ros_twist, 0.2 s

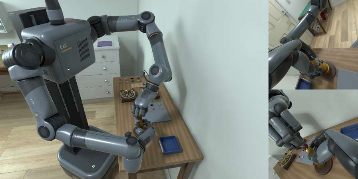R 501 -26 838, -66 70 -26, 73 69 0, 16, tips 17 29 123, 25 61 124, 6 62 124, -14 43 57. L 492 -22 899, 0 0 -100, 24 97 0, 23, tips 17 -27 124, 25 -66 124, 6 -66 125, -13 -41 63. Base. Camera 709 -512 1441, -37 72 -59, 89 45 0

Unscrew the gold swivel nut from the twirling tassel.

right_twist: {linear: {x: 0.000, y: 0.000, z: 0.000}, angular: {x: 0.00, y: 0.00, z: 0.00}}
right_gripper: {position: 0.001}
right_thumb: {thumb_x: 0.000, thumb_y: 0.000, thumb_z: 0.000}
right_index: {index_x: 0.000, index_y: 0.000, index_z: 0.000}
right_middle: {middle_x: 0.000, middle_y: 0.000, middle_z: 0.000}
right_ring: {ring_x: 0.000, ring_y: 0.000, ring_z: 0.000}
left_twist: {linear: {x: 0.006, y: 0.004, z: -0.005}, angular: {x: 0.00, y: 0.00, z: -1.70}}
left_gripper: {position: 0.023}
left_thumb: {thumb_x: 0.000, thumb_y: 0.000, thumb_z: 0.000}
left_index: {index_x: 0.000, index_y: 0.000, index_z: 0.000}
left_middle: {middle_x: 0.000, middle_y: 0.000, middle_z: 0.000}
left_ring: {ring_x: 0.000, ring_y: 0.001, ring_z: 0.006}
cmd_vel: {linear: {x: 0.000, y: 0.000}, angular: {z: 0.00}}
